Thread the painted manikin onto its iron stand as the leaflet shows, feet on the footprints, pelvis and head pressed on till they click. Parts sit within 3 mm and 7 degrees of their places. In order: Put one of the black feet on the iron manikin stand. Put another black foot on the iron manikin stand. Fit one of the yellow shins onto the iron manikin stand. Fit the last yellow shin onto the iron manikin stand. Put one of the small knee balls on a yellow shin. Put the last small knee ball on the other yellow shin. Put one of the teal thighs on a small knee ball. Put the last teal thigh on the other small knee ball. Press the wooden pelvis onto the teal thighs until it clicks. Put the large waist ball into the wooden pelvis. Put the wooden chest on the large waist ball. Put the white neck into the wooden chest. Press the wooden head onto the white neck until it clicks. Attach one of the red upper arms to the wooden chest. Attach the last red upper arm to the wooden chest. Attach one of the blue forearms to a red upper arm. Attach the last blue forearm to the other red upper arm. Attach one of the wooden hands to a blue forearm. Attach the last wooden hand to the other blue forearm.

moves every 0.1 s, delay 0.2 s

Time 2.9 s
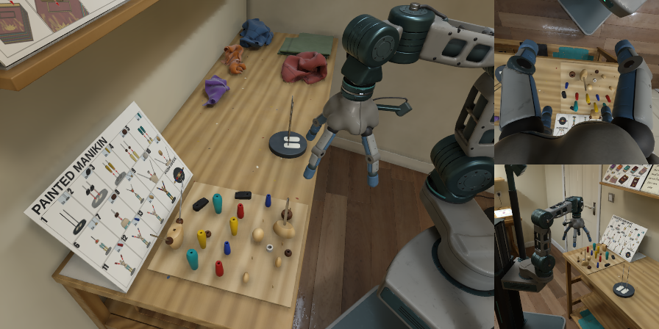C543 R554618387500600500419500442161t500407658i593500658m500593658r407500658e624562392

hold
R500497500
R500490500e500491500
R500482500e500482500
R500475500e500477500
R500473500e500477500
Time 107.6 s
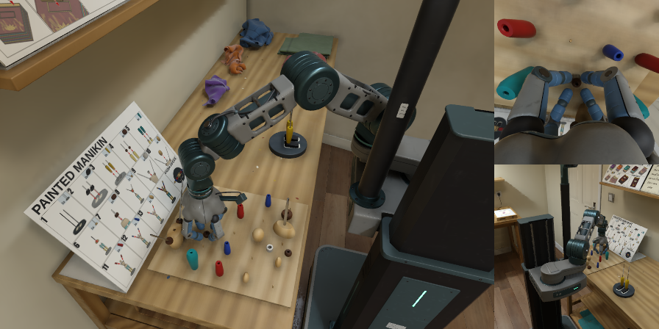C543 R474680380500600500427500431029t500476657i524500658m500524657r476500658e534580402

R500503501
hold
hold
hold
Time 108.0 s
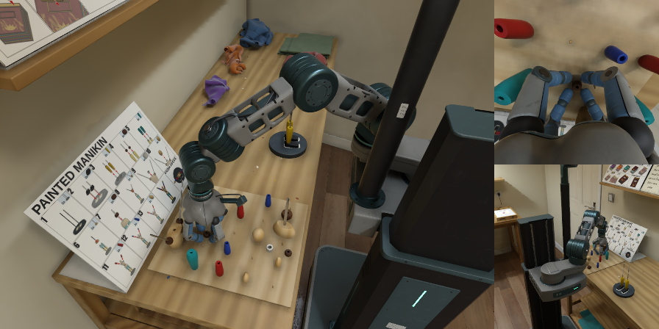C543 R474682380500600500427500431029t500476657i524500657m500524657r476500657e533581402

Rr499500500
R500502500
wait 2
R500501500
R500500500t500504500i496500500m500495500r504500500
Ri495500500
Rt500504500r505500500
Rt500505500i495500500m500495500r505500500
Ri495500500m500495500r505500500
Rt500505500i495500500m500495500r505500500
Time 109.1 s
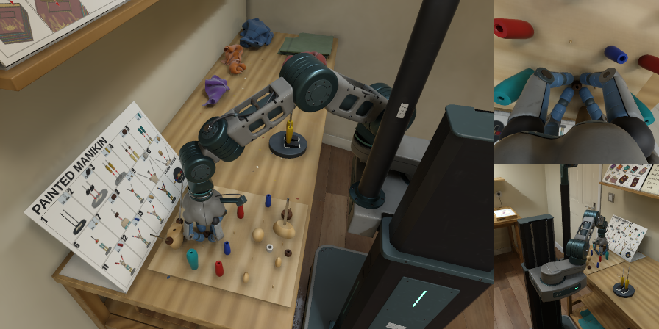C543 R474682380500600500427500431021t500479657i520500657m500519657r480500657e533581402

Rt500501499i498500499m500498499r502500499
R500500500t500505497i492500495m500492495r508500495
R500500500t500508495i487500492m500486492r513500492
R500498500t500510495i485500492m500485492r515500492
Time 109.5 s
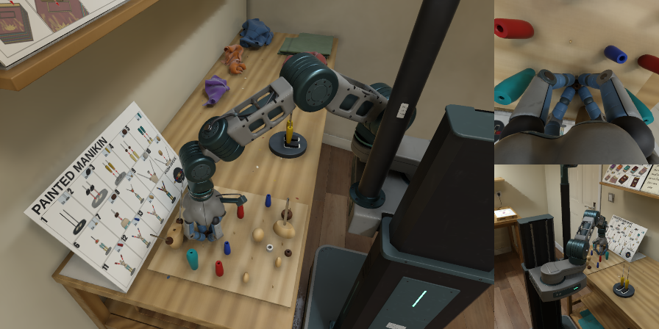C543 R474682380500600500427500431016t500482658i518500658m500517658r482500658e533581402

R500496500t500509496i486500493
R500496500i488500494m500488494r512500494
R500499501t500501500i499500500m500499500r501500500
R500500500t500499501i499500500m500499500
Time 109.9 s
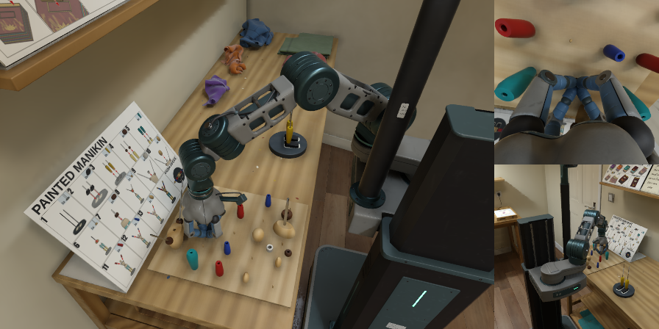C543 R474680380499600500427499432002t500488654i510500654m500509654r490500653e533580402

Rt500500501i498500499m500498499r502500499
R501500500t500500502i501500503m500501503r499500503
Rt500496502
hold
Rt500492501i510500501m500510501r490500501
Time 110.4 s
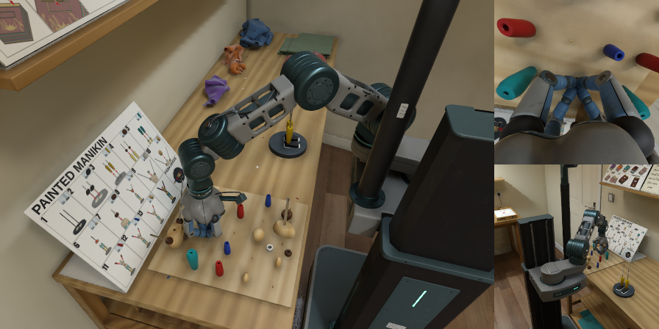C543 R474680380500600500427500432005t500487656i512500656m500511656r489500656e534580402

Rt500492500i514500500m500515500r485500500
Ri515500500m500516500r484500500
Ri506500500m500507500r493500500
Ri501500500m500501500r499500500
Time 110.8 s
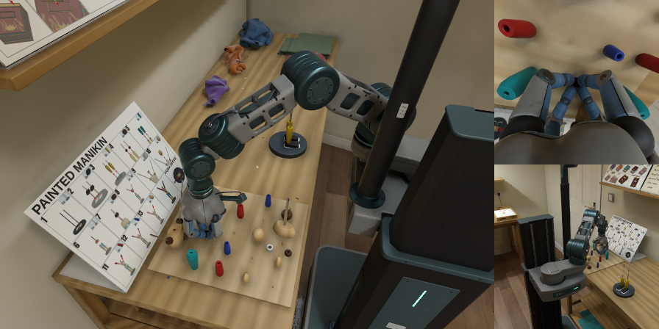C543 R474680380500600500427500431019t500480658i518500657m500518657r482500657e534580402

Ri498500500m500498500r502500500
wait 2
R500501500
R501503501
R501504501
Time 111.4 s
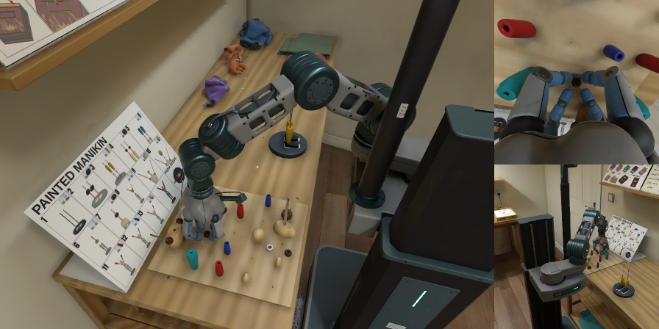C543 R474680380500600500427500431028t500477657i524500657m500524657r476500657e534580402

R501503500
hold
R500500500
hold
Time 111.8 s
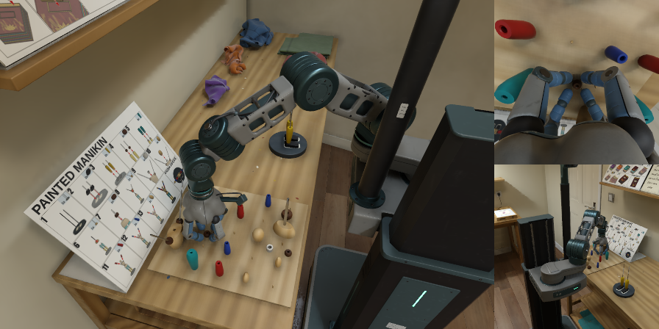C543 R475681380500600500427500432028t500477657i524500657m500524657r476500657e533581402

hold
R500500500t500504500i496500500m500495500r504500500
hold
Rt500504500i496500500m500495500
Rt500504500i495500500m500495500r504500500
Rt500504500m500495500r504500500
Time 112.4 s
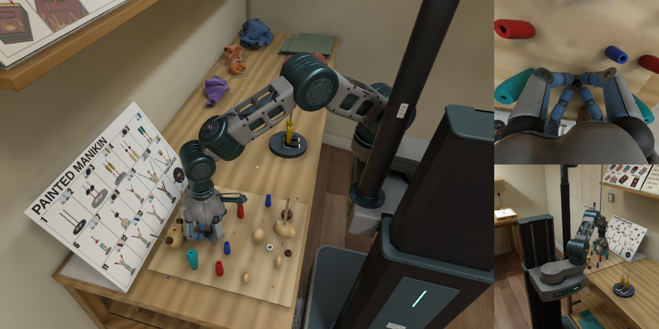C543 R474681380500600500427500432021t500480657i521500657m500520657r479500657e533581402

Rt500504500i495500500m500495500r504500500
Rt500499500i495500500m500499500r504500500
Rt500499500i500500499m500500499r504500500
Rt500504498i496500497m500494497r503500498
Rt500509496i489500494m500487494r510500494
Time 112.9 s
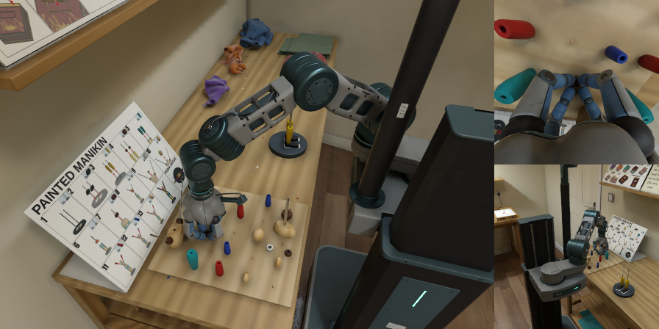C543 R474681380500600500427500431017t500482658i517500658m500517658r483500658e533581402

Rt500510495i486500493m500485493r512500493
Rt500508496
Rt500505498i492500497m500491496r507500497
Rt500502500i498500499m500496498r501500500
Ri499500500m500498499r500500501
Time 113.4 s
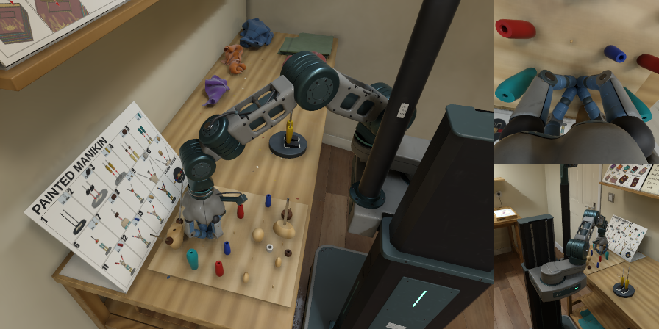C543 R474680380499600500427499431006t500487655i512500655m500512656r488500654e534580402

Rt500501500i498500499m500497499r501500500
Ri499500500m500498499r500500501
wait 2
Rm500499500r499500500
Rt500499500i500500499m500499500r500500499
Rt500498500i502500500m500502500r498500500
Rt500495500i505500500m500504500r495500500
Rt500492501i508500501m500510501r491500502
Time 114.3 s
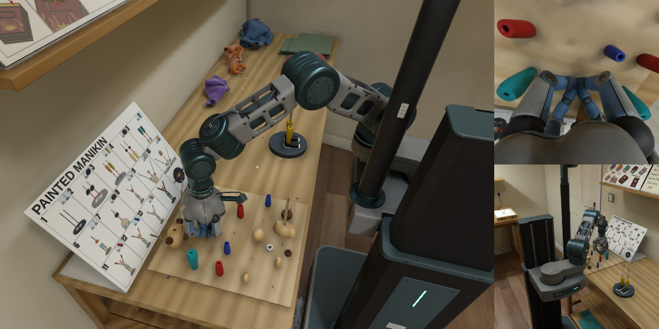C543 R474680380499600500427499431003t500488655i510500654m500510655r490500654e534580402

Rt500490502i511500503m500513502r487500503
Rt500492502i512500503m500513502r486500504
Rt500497501i507500502m500508502r491500503
Ri503500501m500502501r498500501
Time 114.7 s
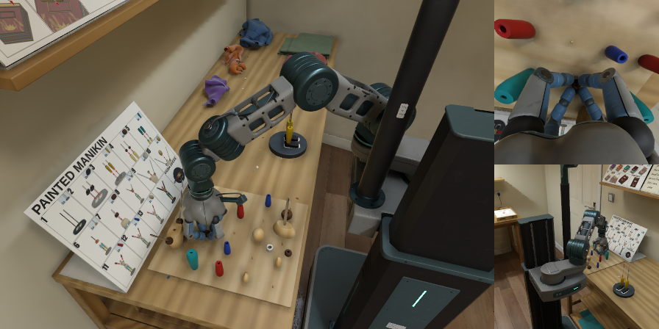C543 R474681380500600500427500432022t500479656i519500656m500520656r481500655e533581402

Ri500500501m500499501
hold
Ri499500500
Rm500499500
R500501500
R500502500
R500502499
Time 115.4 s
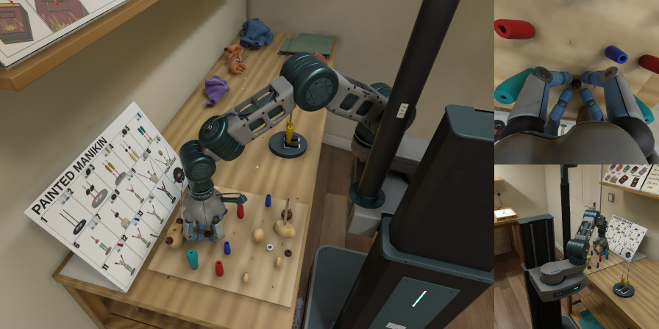C543 R474681380500600500427500431027t500477657i523500657m500523658r476500657e533581402

hold
Rt500504500i496500500m500495500r504500500
hold
Ri496500500
Rt500500501i499500500m500499500
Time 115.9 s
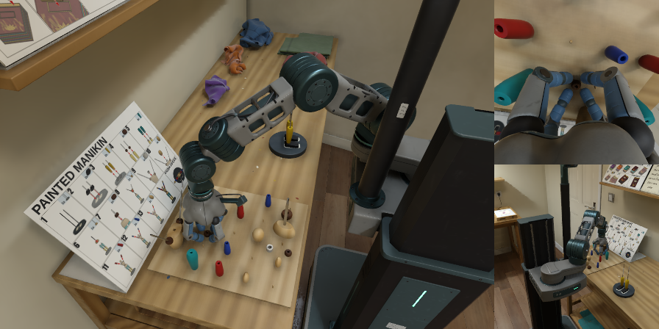C543 R474682380499600500427500431023t500479657i522500657m500521657r478500657e533581402

Rt500502499i495500498m500495498r504500498
Rt500506497i490500495m500489495r510500496
Rt500510495i485500493m500484492r514500493
Ri488500494m500486493
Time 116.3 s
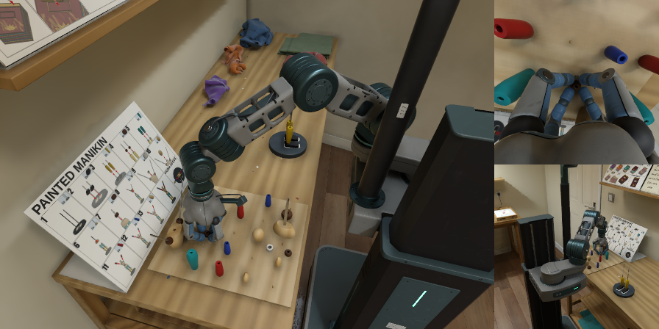C543 R474682380500600500427500431017t500481657i518500657m500517657r481500656e533581402

hold
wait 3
R500499500
R500498500
R501498500
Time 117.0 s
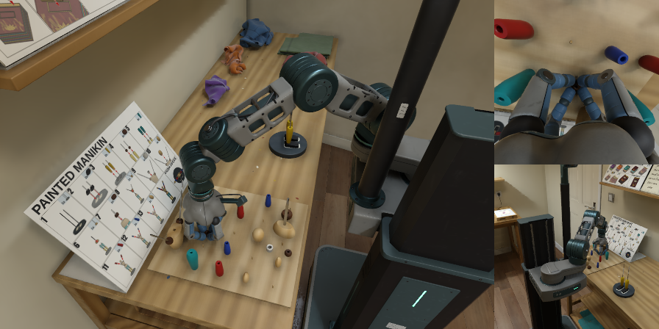C543 R474682380500600500427500431014t500483656i515500656m500516656r483500656e533581402

R501500501t500503499i496500498m500494497r503500499
R501501501t500499501i503500502m500501501r496500503
R501501501i502500501r498500502
Ri501500501m500501501
